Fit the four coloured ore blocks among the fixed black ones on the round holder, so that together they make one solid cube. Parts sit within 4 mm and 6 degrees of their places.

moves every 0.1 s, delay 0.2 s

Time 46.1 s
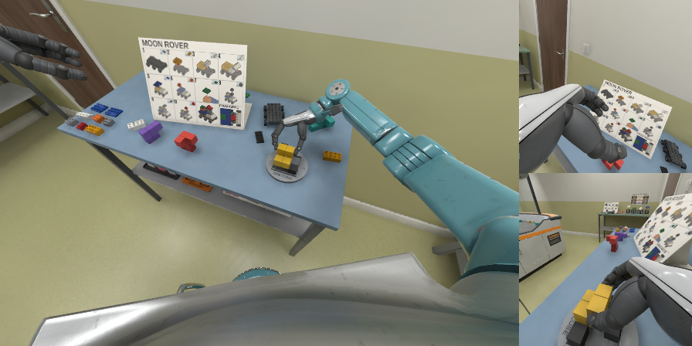C557 R524607345475577441407499537050t516512624i521577625m504577625e584569300 L416535332566558548559500419069t515495624i521412625m504411626e367529227

hold
R500500499
hold
hold
R501496499
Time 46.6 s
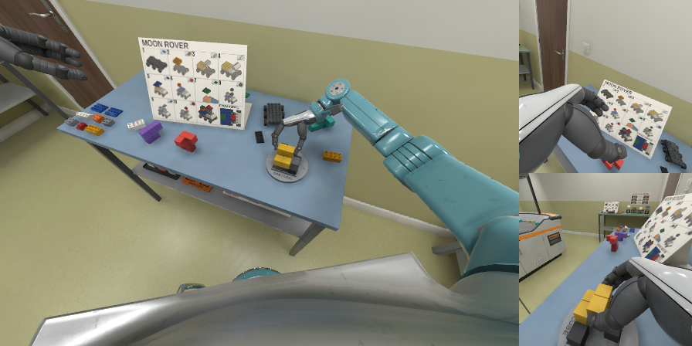C557 R524607345476577441407499537050t515512624i521577625m504577625e584569300 L416535332566558548559500419069t515495624i521412625m504411626e367529227

R501491499
R500488499
R500487500
R500487501
R500487500
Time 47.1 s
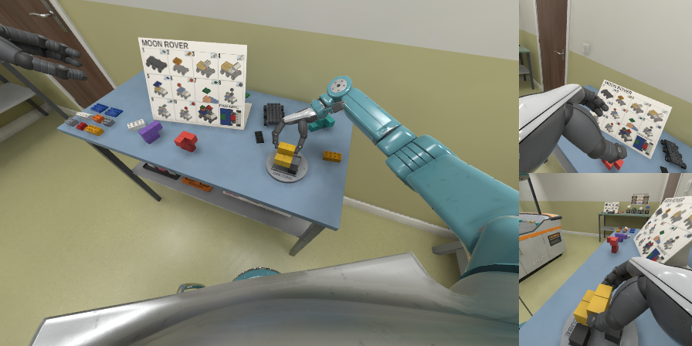C557 R524604344476577441407499537050t515512624i521576625m504577625e585569300 L416535332566558548559500419069t515495624i521412625m504411626e367529227

R500488500
R500489500
R499492500
hold
hold
